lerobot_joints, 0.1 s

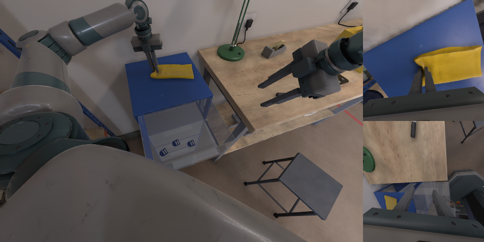R joints 114 43 -101 125 -79 63 -36, 517 -95 345, 16 34 -93, -86 -41 -30, 60. L joints 76 64 -70 102 88 -94 -117, 583 421 232, 4 -8 -100, 45 -89 9, 8. Torso joints 629. Camera 115 31 673, 46 23 -86, 44 -90 0
{"right_j1.pos": 113.8, "right_j2.pos": 42.8, "right_j3.pos": -101.2, "right_j4.pos": 124.9, "right_j5.pos": -79.3, "right_j6.pos": 63.4, "right_j7.pos": -36.1, "right_grip.pos": 47, "left_j1.pos": 76.4, "left_j2.pos": 64.1, "left_j3.pos": -69.5, "left_j4.pos": 101.6, "left_j5.pos": 88.0, "left_j6.pos": -94.4, "left_j7.pos": -116.7, "left_grip.pos": 7, "t1.pos": 628.9}

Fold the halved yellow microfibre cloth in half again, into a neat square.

{"right_j1.pos": 113.8, "right_j2.pos": 42.8, "right_j3.pos": -101.2, "right_j4.pos": 124.9, "right_j5.pos": -79.3, "right_j6.pos": 63.5, "right_j7.pos": -36.2, "right_grip.pos": 47, "left_j1.pos": 76.5, "left_j2.pos": 63.9, "left_j3.pos": -69.6, "left_j4.pos": 101.6, "left_j5.pos": 88.1, "left_j6.pos": -94.6, "left_j7.pos": -116.5, "left_grip.pos": 5, "t1.pos": 628.6}
